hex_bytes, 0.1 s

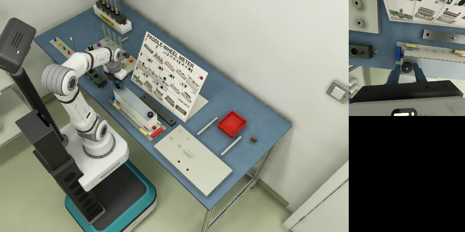R -282 1235 1029, 0 100 0, 83 0 -56, 37. Base. Camera 1356, 0 83 56, 100 0 0

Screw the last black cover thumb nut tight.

800800800800800800AB0800800800
